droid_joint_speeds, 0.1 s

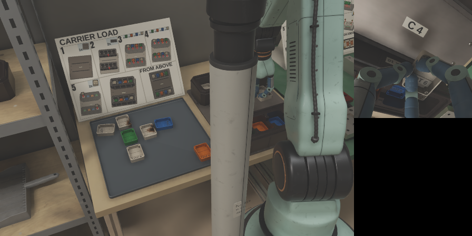R joints 22 18 113 -2 40 71, 398 -182 106, 0 -8 -100, -1 -100 8, 8, tips 0 -9 145, 14 5 147, -12 5 147. Torso joints 280. Base. Camera -282 371 744, 70 -26 -67, -37 -93 -2

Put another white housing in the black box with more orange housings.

[0.47, -0.27, 0.52, -0.04, -0.27, -0.44, 1.00, 0.000, 0.000, 0.000, 0.000, 0.000, 0.000, 0.000, 0.000, 0.000, 0.000, 0.000, 0.000, 0.00]
